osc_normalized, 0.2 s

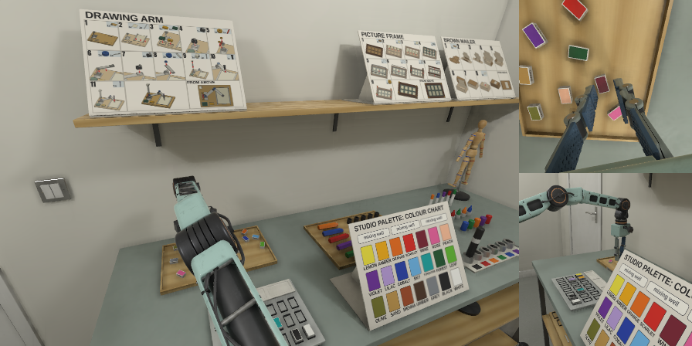R 709 115 60, -1 0 -100, -94 -35 1, 29. Base. Camera 8 105 666, 87 -30 -39, -33 -95 0

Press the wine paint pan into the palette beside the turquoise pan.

[0.015, 0.004, -0.076, -0.001, -0.002, -0.014, 0.58, 0.000, 0.000, 0.000]
